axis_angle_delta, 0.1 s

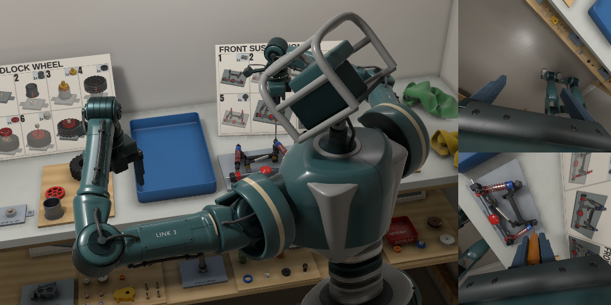R 534 -273 158, 0 0 -100, 80 -60 0, 20. L 339 372 308, 0 0 -100, 0 -100 0, 110. Base. Camera -733 849 1213, 65 -49 -58, -61 -79 -3

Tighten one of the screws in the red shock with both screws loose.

right position: 0.0 0.0 0.5; rotation: 0.00 0.00 1.00 11.0; gripper: 1.5
left position: 0.0 0.0 0.0
base: 0.0 0.0 0.0
